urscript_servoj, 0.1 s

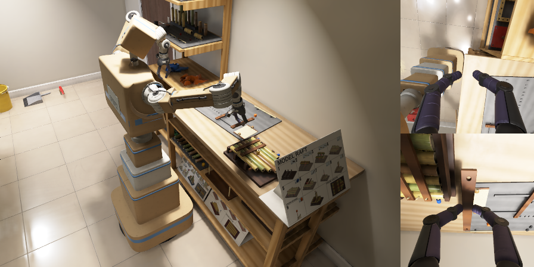R joints 117 52 -114 102 -70 1 47, 471 -362 135, 31 3 -95, -5 100 1, 14, tips 0 -15 145, 0 16 146. L joints 139 38 -122 127 -73 30 1, 310 289 190, -4 7 -100, 99 16 -3, 20, tips 0 19 146, 0 -18 146. Torso joints 457. Base. Camera -400 -1308 1010, 43 68 -60, 85 -53 1
servoj([2.0404, 0.9001, -1.9931, 1.7823, -1.2141, 0.0189, 0.8257]) # right
rq_move(226) # right
set_thumb([0.000, -0.015, 0.145]) # right
set_index([0.000, 0.016, 0.146]) # right
servoj([2.4294, 0.6669, -2.1326, 2.2187, -1.2670, 0.5217, 0.0207]) # left
rq_move(214) # left
set_thumb([0.000, 0.019, 0.146]) # left
set_index([0.000, -0.018, 0.146]) # left
set_torso([0.457])
set_base([0.000, 0.000, 0.0000])

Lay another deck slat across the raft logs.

servoj([2.0874, 1.0642, -2.0079, 1.7886, -1.2629, 0.0269, 0.6819]) # right
rq_move(255) # right
set_thumb([0.000, -0.004, 0.140]) # right
set_index([0.000, -0.003, 0.138]) # right
servoj([2.4291, 0.6655, -2.1326, 2.2186, -1.2673, 0.5212, 0.0214]) # left
set_base([0.000, 0.000, -0.0001])
